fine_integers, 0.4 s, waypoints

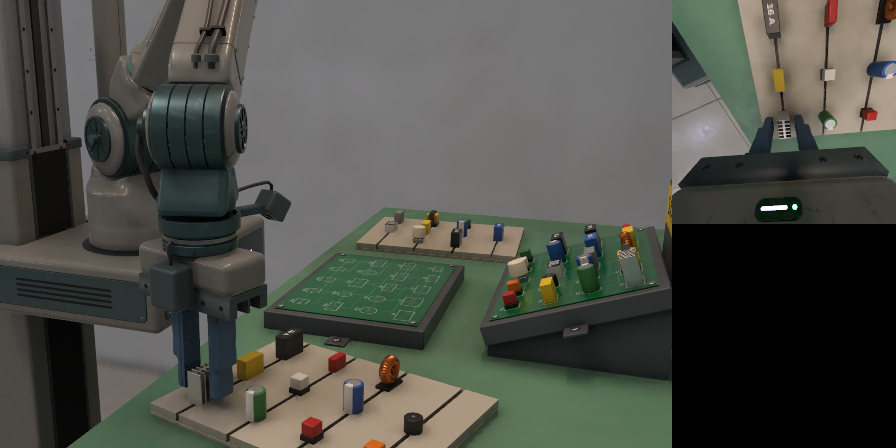R 387 -391 33, 0 0 -100, 96 -29 -1, 30. Camera 699 -937 327, -32 92 -24, 94 33 1
38728,-39126,3293,-25208,-18645,16,2985

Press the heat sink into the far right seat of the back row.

38722,-39088,3449,-25234,-18664,35,0
